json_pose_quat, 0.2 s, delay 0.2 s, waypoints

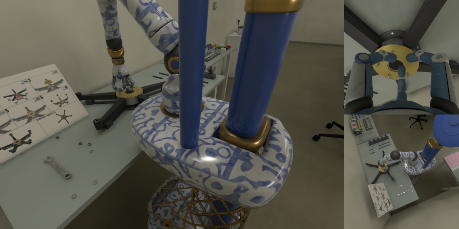R 485 -81 888, 1 -1 -100, 95 30 0, 24, tips 0 -20 132, 17 10 132, -17 10 132. Base. Camera -230 452 1296, 49 -66 -56, -82 -58 -3
{"arm": {"position": [0.485, -0.081, 0.888], "rotation": [0.006, 0.593, 0.805, -0.002], "gripper": 0.024, "thumb": [0.000, -0.020, 0.132], "index": [0.017, 0.010, 0.132], "middle": [-0.017, 0.010, 0.132]}, "base": [0.000, 0.000, 0.000]}

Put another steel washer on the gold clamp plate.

{"arm": {"position": [0.444, 0.013, 0.880], "rotation": [0.003, 0.614, 0.790, 0.001], "gripper": 0.023}, "base": [0.000, -0.001, 0.000]}
